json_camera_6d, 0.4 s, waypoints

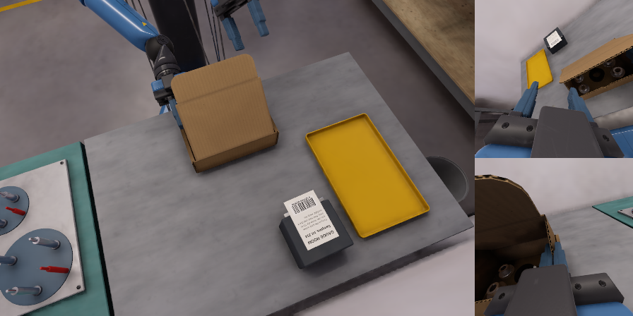R -136 -90 732, 33 91 -24, -94 32 -7, 6. L 30 -274 661, 40 90 18, -76 21 62, 60. Base. Camera 724, -4 -41 -91
{"right": {"position": [-0.136, -0.090, 0.732], "rotation": [-0.016, -0.244, -0.970, -0.944, 0.324, -0.066], "gripper": 0.006}, "left": {"position": [0.030, -0.274, 0.661], "rotation": [-0.517, 0.384, -0.765, -0.758, 0.210, 0.617], "gripper": 0.060}, "base": [0.000, 0.000, 0.000]}

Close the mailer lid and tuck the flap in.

{"right": {"position": [-0.136, -0.089, 0.732], "rotation": [-0.015, -0.240, -0.971, -0.944, 0.323, -0.065], "gripper": 0.000}, "left": {"position": [0.019, -0.261, 0.619], "rotation": [-0.657, 0.505, -0.560, -0.653, -0.010, 0.757], "gripper": 0.060}, "base": [0.000, 0.000, 0.000]}
